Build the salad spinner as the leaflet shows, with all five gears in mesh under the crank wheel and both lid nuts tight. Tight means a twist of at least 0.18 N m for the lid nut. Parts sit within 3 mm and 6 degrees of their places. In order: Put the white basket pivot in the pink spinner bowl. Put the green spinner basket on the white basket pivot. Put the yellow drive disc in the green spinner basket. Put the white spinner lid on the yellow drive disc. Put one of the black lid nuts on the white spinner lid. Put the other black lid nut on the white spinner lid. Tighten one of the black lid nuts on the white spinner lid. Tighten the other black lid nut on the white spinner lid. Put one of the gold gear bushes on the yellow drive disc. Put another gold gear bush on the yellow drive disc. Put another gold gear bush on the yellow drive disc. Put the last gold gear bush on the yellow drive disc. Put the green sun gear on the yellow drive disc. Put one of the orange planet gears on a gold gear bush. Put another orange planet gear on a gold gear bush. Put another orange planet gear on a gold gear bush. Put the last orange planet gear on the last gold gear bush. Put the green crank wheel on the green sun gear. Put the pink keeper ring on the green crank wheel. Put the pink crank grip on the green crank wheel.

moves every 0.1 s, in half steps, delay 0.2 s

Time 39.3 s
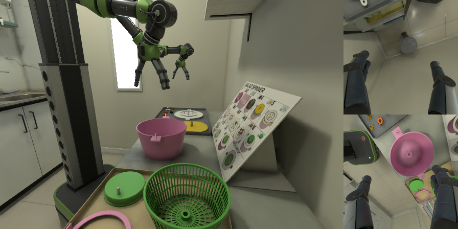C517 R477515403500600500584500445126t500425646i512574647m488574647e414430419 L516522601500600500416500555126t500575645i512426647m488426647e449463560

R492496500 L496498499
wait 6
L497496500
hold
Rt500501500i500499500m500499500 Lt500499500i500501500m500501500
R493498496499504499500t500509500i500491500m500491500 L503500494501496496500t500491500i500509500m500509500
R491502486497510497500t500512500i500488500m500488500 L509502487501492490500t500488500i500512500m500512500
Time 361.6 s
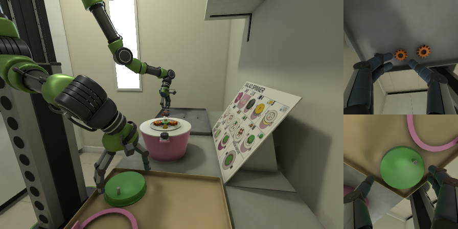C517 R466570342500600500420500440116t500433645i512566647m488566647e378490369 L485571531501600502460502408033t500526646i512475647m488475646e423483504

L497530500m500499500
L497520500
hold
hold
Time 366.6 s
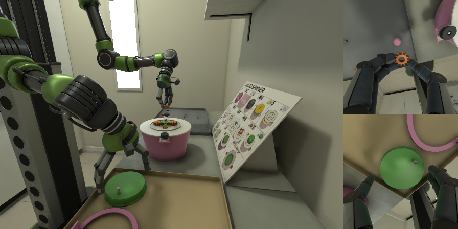C517 R466570342500600500420500440116t500433645i512566647m488566647e378490369 L489545449501600501448502415023t500524645i512480647m488487647e412489480

L504490368497546500500
L505494372497548500500
L504494377497548500500
L503498387497548500500
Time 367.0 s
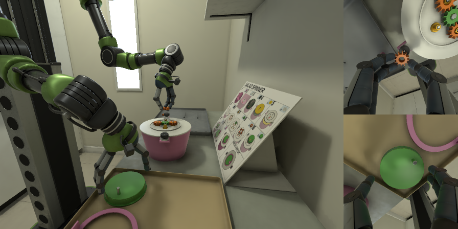C517 R466570342500600500420500440116t500433645i512566647m488566647e378490369 L490542426502600501429502430023t500524645i512480647m488487647e420486472

L501502401499544499500
L500508432499536499500
L500510465499524499500
L498508490497514500500
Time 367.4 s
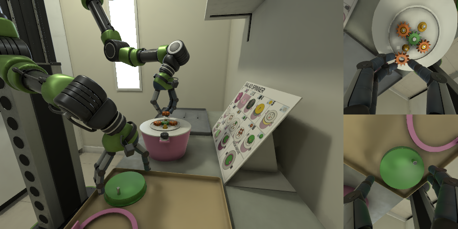C517 R466570341500600500420500440116t500433645i512566647m488566647e378490370 L491543407502600500413502451023t500524645i512480647m488487647e430480461

L497506500499508501500
hold
hold
hold
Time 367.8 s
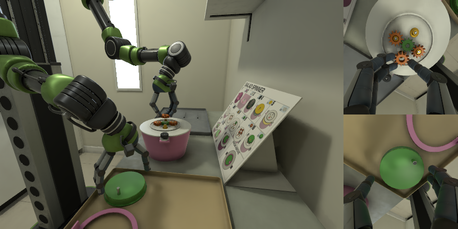C517 R466570342500600500420500440116t500433645i512566647m488566647e378490370 L491544405502600499409501459023t500524645i512480647m488487647e433477458

hold
hold
L499498501
hold
L500498503
L499498504
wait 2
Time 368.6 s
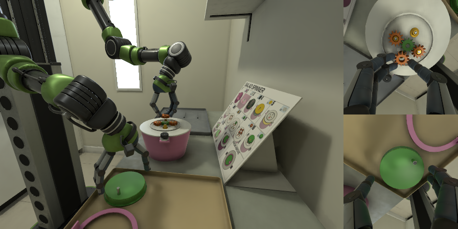C517 R466570342500600500420500440116t500433645i512566647m488566647e378490370 L491544405502600499409501459023t500524645i512480647m488487647e433477458

hold
L499500501
L499504501
L499508504
L499510504499498499500
L499512504
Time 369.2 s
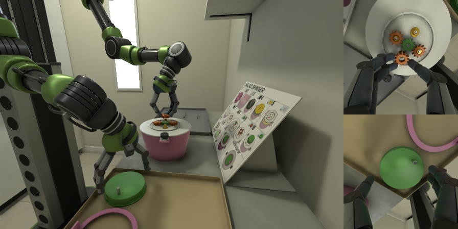C517 R466570342500600500420500440116t500433645i512566647m488566647e378490370 L491545405502600499409501459023t500524645i512480647m488487647e433477458

L497512503
L499510501
L499510501
L499510501
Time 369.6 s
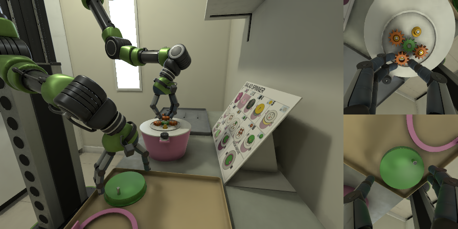C517 R466570342500600500420500440116t500433645i512566647m488566647e378490370 L491547405502600499409501458023t500524645i512480647m488487647e433477458

L497512503
L497512503
hold
hold
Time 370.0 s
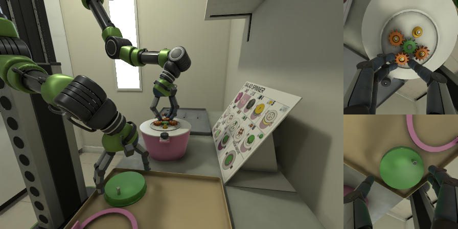C517 R466570341500600500420500440116t500433645i512566647m488566647e378490370 L491549405502600499409501458023t500524645i512480647m488487647e434477458

hold
R497514500 Lt500498499i500503499m500502499
R494528500 Lt500499500i500501500m500501500
R494534500 Lt500501500i500499500m500499500
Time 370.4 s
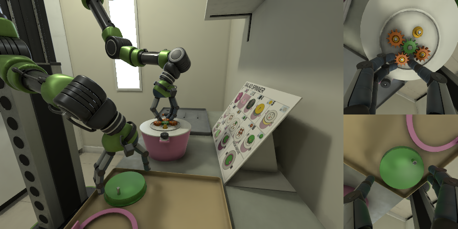C517 R466570342500600500420500440116t500433645i512566647m488566647e378490370 L491549405502600498409501458023t500524645i512480647m488487647e434477458

R497530500 Lt500502500i500497500m500497500
R499520501 Lt500504500i500496500m500496500
L497498503t500504500i500496500m500495500
L497482503500498500500m500495501
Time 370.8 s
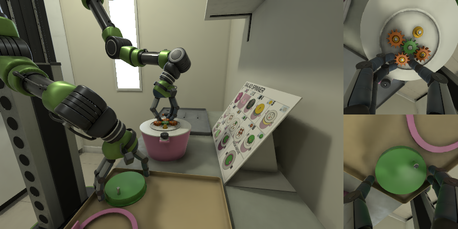C517 R466576341500600500420500440116t500433645i512566647m488566647e379490369 L491550405502600498409501458026t500526645i512479647m488486646e434477458

L497466506500494500500t500501500m500494501
L498458523500482500500t500497500i500499500m500495501
R499498501 L495462547500472500500t500497500m500492500
L492474580500462500500m500494500
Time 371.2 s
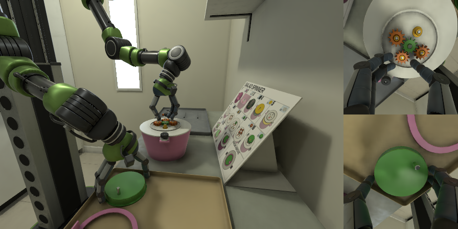C517 R466577341500600500420500440116t500433645i512566647m488566647e380490369 L491547406502600499410501457033t500529645i512475647m488481647e433477458

L491486605500456500500
L490494621501454501500
L489498628501454501500
L489504631503456500500
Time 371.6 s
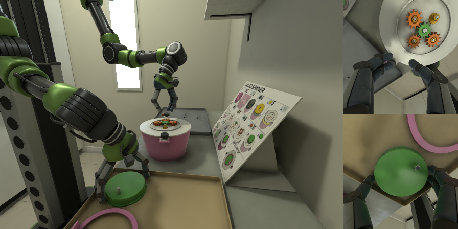C517 R466577341500600500420500440116t500433645i512566647m488566647e380490369 L491543418502600499421501438034t500526645i512475647m488475647e426483466

L489508634503458500500
L488518635503464500500
L488524635500470500500
L488532635500474500500
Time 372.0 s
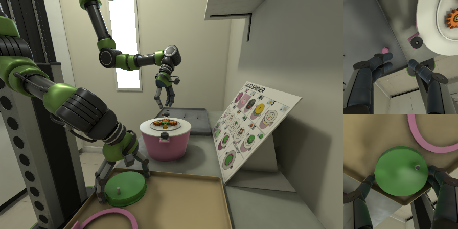C517 R466577341500600500420500440116t500433645i512566647m488566647e380490369 L489543440502600500439502421034t500526645i512475647m488475647e416487476

L489536634503478500500
L489538634503480500500
L488538632503480500500
L488538632501478501500
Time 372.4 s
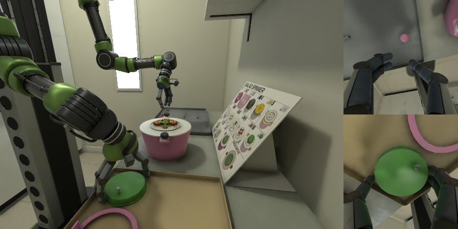C517 R466577341500600500420500440116t500433645i512566647m488566647e380490368 L488549462502600501452501412034t500526645i512475647m488475647e409490482

L489538634501476501500
L489538634503476500500
L489538634503474500500
L489538634503474500500
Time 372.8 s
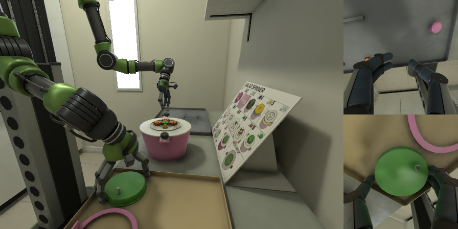C517 R466577341500600500420500440116t500433645i512566647m488566647e380490368 L486555485501600501463501407034t500526645i512475647m488475647e407490486

L490538629503474500500
L490542615503476500500
L490548594501480501500
L493546561
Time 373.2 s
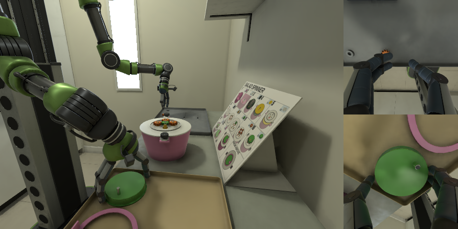C517 R466577342500600500420500440116t500433645i512566647m488566647e380490368 L485562506501600501478502403034t500526645i512475647m488475647e409489491

L496540531
L498528511
hold
L499504501501498499500
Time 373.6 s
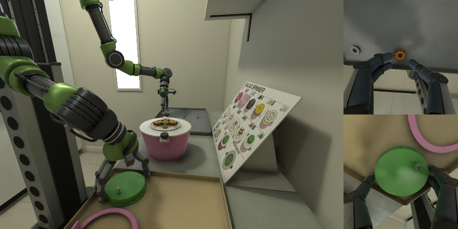C517 R466577342500600500420500440116t500433645i512566647m488566647e380490368 L484570516500600501484501401034t500526645i512475647m488475647e413488495

hold
hold
hold
L499500499
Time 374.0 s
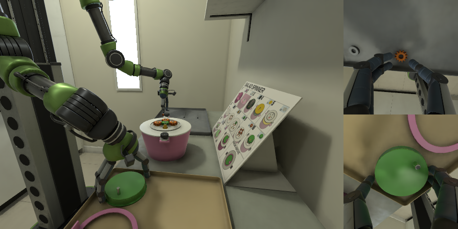C517 R466577342500600500420500440116t500433645i512566647m488566647e380490368 L484571517500600502485502401034t500526645i512475647m488475647e413488495

hold
R499500499
R497500497
hold
L497498500
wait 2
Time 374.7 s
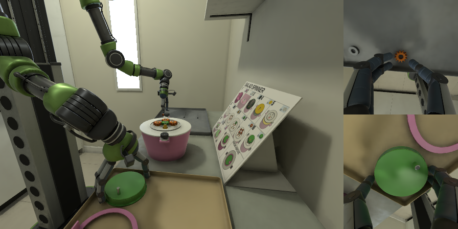C517 R466577341500600500420500440116t500433645i512566647m488566647e380490368 L484571517500600502485502401034t500526645i512475647m488475647e413488495

L496514499t500502500i500499500m500499500
L496530499
L497536497
L499530499
L499520499
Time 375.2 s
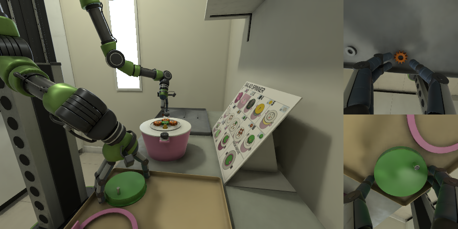C517 R466577341500600500420500440116t500433645i512566647m488566647e380490368 L484574517500600502485502401036t500527645i512474647m488474647e414488496

hold
L497504500
hold
hold
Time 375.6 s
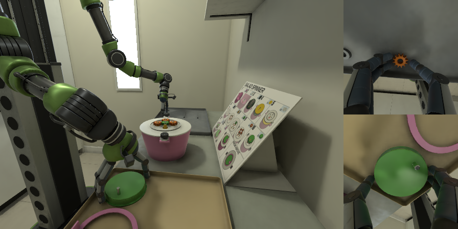C517 R466577341500600500420500440116t500433645i512566647m488566647e380490368 L484577516500600502485502401036t500528645i512474647m488474647e415487496

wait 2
Lt500496501i500505500m500505500
L497500500497500500500t500496500
Lt500495500i500506500m500505500
Lt500494500i500506500m500506500
L500500500i500506500m500505500
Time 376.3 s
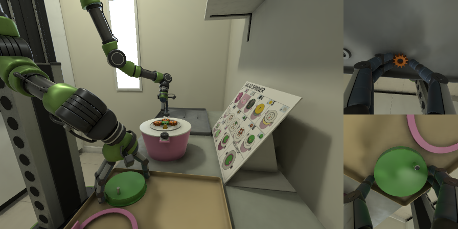C517 R466577341500600500420500440116t500433645i512566647m488566647e380490368 L484577516500600502485502401032t500526646i512477647m488477647e415487497

L500500500500502500500t500499500i500501500m500506500
Lt500497499i500503499m500502499
L500502500500500500500t500495498i500504498m500503498
hold
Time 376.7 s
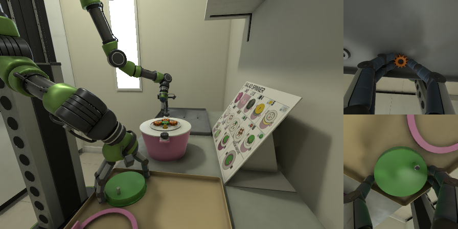C517 R466577341500600500420500440116t500433645i512566647m488566647e380490368 L484577516500600500485500401025t500523646i512481647m488481647e416487497

L499500501500500500500t500494499i500504499m500504499
hold
hold
L497496500
L497490500
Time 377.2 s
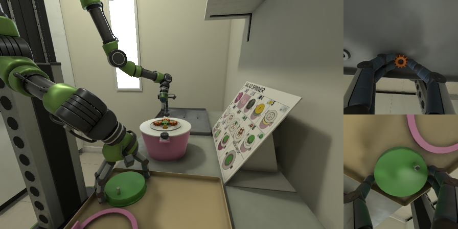C517 R466577341500600500420500440116t500433645i512566647m488566647e380490368 L484578517500600500485500401025t500523646i512481647m488481647e416487497

L499482499
L499476499
L499478499
L499484499
hold
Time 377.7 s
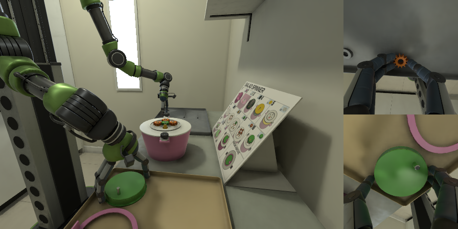C517 R466577341500600500420500440116t500433645i512566647m488566647e380490368 L484575517500600500485500401024t500522646i512481647m488481647e415487497

hold
hold
L497498500
hold
hold
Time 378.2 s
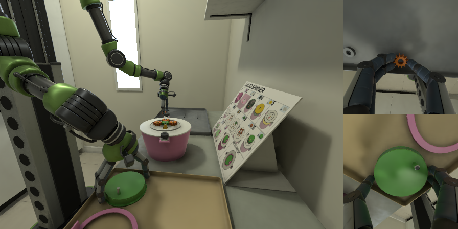C517 R466577341500600500420500440116t500433645i512566647m488566647e380490368 L484574517500600500485500401024t500522646i512481647m488481647e415487496

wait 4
L499498499
hold
hold
L497476497
L498456493
L500442462501498499500
L502442423500494500500
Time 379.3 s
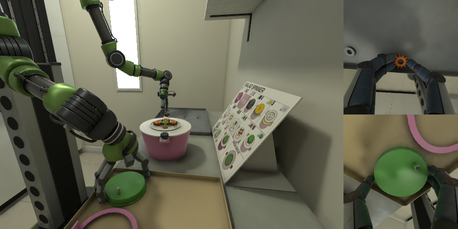C517 R466577341500600500420500440116t500433645i512566647m488566647e380490368 L484572516500600500485500401024t500522646i512481647m488481647e414488496

L503446389500492500500
L505450372500490500500
L506454365499490499500
L506456362499490499500
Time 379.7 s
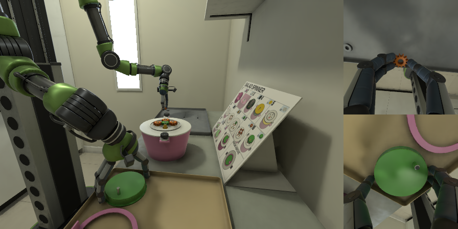C517 R466577341500600500420500440116t500433645i512566647m488566647e380490368 L485563504500600501488501401024t500522646i512481647m488481647e408489491

L505456361499490499500
R499498501 L505456361499490499500
L505456361497490500500
L506454362496490499500
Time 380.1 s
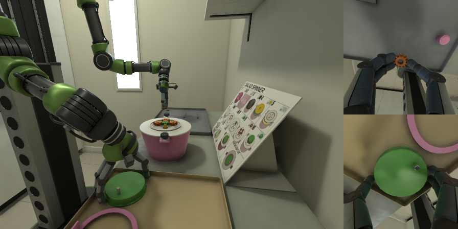C517 R466577341500600500420500440116t500433645i512566647m488566647e380490368 L486555481500600502494502400024t500522646i512481647m488481647e402491486

L506456362496490499500
L506456362499490499500
L508460361499488499500
L506466360499488499500
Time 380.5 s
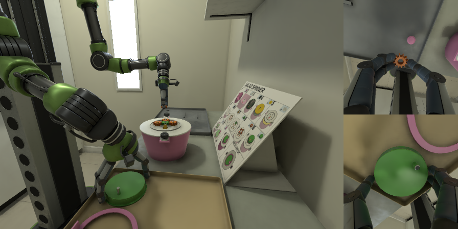C517 R466577341500600500420500440116t500433645i512566647m488566647e380490368 L487548458500600501499501400024t500522646i512481647m488481647e401491483

L508474358499488499500
L506484357497490500500
L507490355496490499500
L507496355497490497500
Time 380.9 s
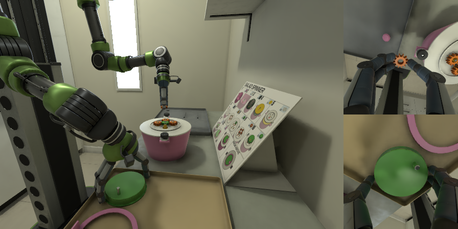C517 R466577341500600500420500440116t500433645i512566647m488566647e380490368 L489543435501600502506502400024t500522646i512481647m488481647e404490480

L507496355499490499500
L508496358499490499500
L506496362499490499500
L505498372499490499500
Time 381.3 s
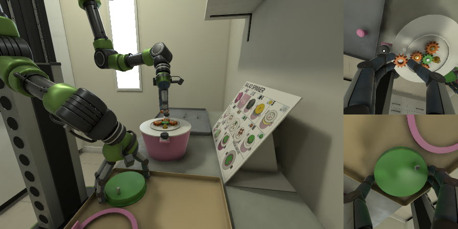C517 R466577341500600500420500440116t500433645i512566647m488566647e380490368 L490542411501600501512501401024t500522646i512481647m488481647e412488472

L503506402499492499500
L501512436
L500514470
L499508489
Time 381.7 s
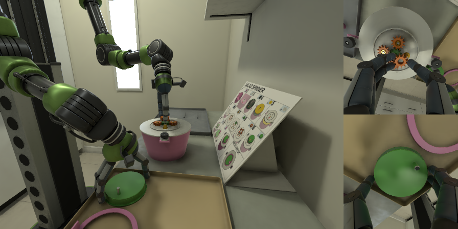C517 R466577341500600500420500440116t500433645i512566647m488566647e380490368 L491543391501600501517501401024t500522646i512481647m488481647e419484462

hold
L499500501
L499498501499500499500
hold
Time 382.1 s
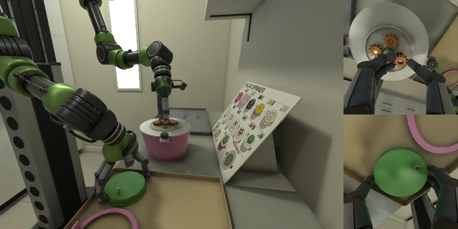C517 R466577341500600500420500440116t500433645i512566647m488566647e380490368 L492544388501600501517501402024t500522646i512481647m488481647e421483460

hold
hold
hold
hold
L499500504
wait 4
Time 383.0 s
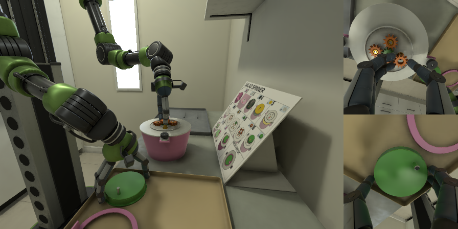C517 R466577341500600500420500440116t500433645i512566647m488566647e380490368 L492544388502600500517500402024t500522646i512481647m488481647e420483460

L497502503
L499506504
L499510504500502500500
L500512503
L499510501
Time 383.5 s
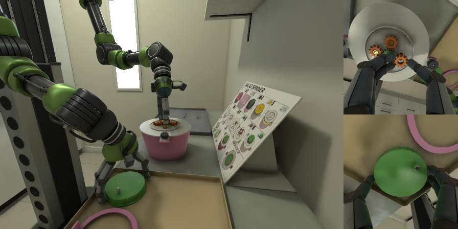C517 R466577341500600500420500440116t500433645i512566647m488566647e380490368 L492545388502600500517500402024t500522646i512481647m488481647e420483460

L499510501
hold
L497506503
L499498501
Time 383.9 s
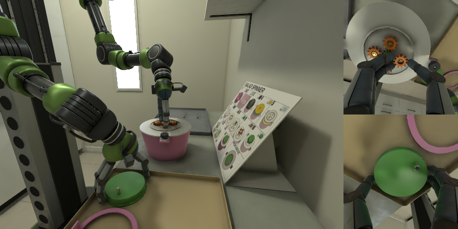C517 R466577341500600500420500440116t500433645i512566647m488566647e380490368 L492547388502600500517500401024t500523646i512481647m488481647e421483460

hold
hold
hold
hold
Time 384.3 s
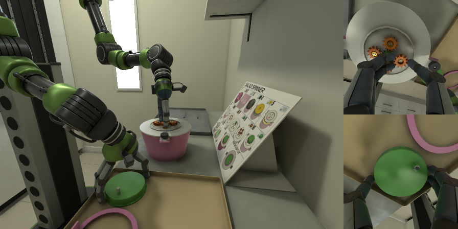C517 R466577341500600500420500440116t500433645i512566647m488566647e380490368 L492547388502600501517500401024t500523646i512481647m488481647e421483460

hold
Lt500497499i500502500m500502500
Lt500499500i500501500m500501500
Lt500501500i500499500m500499500
Lt500503500i500497500m500497500
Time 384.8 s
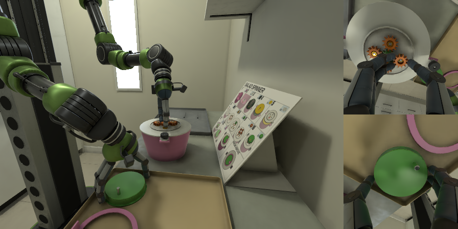C517 R466577341500600500420500440116t500433645i512566647m488566647e380490368 L492547388502600500517500401025t500523646i512481647m488481647e421483460

Lt500504500i500496500m500496500
Lt500504500i500495500m500495500
Lt500502500i500495500m500495500
Lm500497500
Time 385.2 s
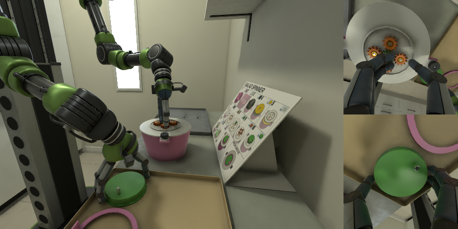C517 R466577341500600500420500440116t500433645i512566647m488566647e380490368 L492547388502600501517500401030t500526646i512478647m488478647e421483460

Li500497500m500499500
hold
hold
Rt500505500i500496500m500495500 L499480504i500497500
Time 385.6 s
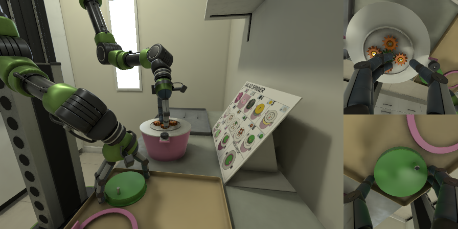C517 R466577341500600500420500440116t500433645i512566647m488566647e380490368 L492547388502600500517500401035t500527646i512476647m488475647e421483460

L499464513
Rt500505500i500496500m500495500 L501462547m500499500
Rt500505500i500496500m500495500 L502476583503498500500t500499500i500501500
Rt500505500i500496500m500495500 L505490613504498501500
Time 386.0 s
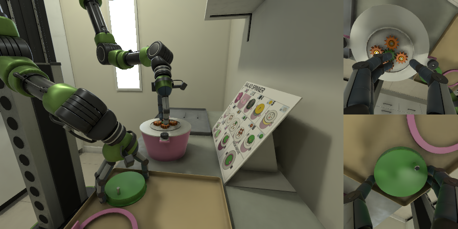C517 R466577341500600500420500440108t500437646i512562647m488562647e380490368 L492543389502600500517500401036t500527646i512473647m488475647e420483460

Rt500499500i500496500m500499500 L507498628
Rt500501500i500501500m500499500 L508500634506498503500
Rt500505501i500498500m500496501 L506502636m500501500
Rt500511501i500496501m500494501 L506502636506498503500
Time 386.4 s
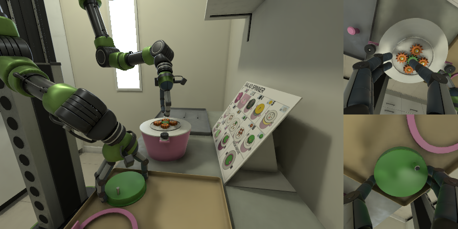C517 R466577341500600500420500440104t500438645i512559647m488560646e380490368 L493542407501600502518502402035t500527646i512474647m488474647e416486468

Rt500511501i500493501m500492501 L505506634506498503500
Ri500493501 L506520630
R499494501t500509501i500491501m500490501 L506538624504498501500
R499478501 L504566609504498501500
